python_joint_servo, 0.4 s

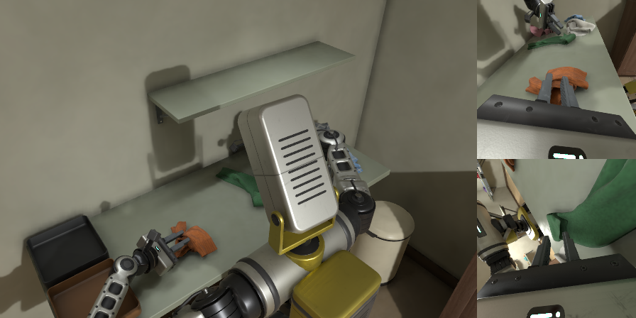R joints 90 43 -96 62 -43 115 -29, 422 -248 55, -66 44 -61, 51 -34 -79, 25. L joints 44 72 -58 124 136 -32 87, 380 102 60, 20 -94 -28, -91 -8 -40, 17. Torso joints 224. Base. Camera -303 468 917, 61 -52 -60, -65 -76 0
right.servo_j([1.579, 0.757, -1.679, 1.083, -0.752, 2.010, -0.511])
right.gripper.move(0.025)
left.servo_j([0.772, 1.255, -1.011, 2.161, 2.373, -0.554, 1.513])
left.gripper.move(0.017)
torso.move(0.224)
base.move(0.000, 0.000, 0.000)

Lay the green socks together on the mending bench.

right.servo_j([1.618, 0.801, -1.675, 1.202, -0.796, 1.946, -0.458])
right.gripper.move(0.029)
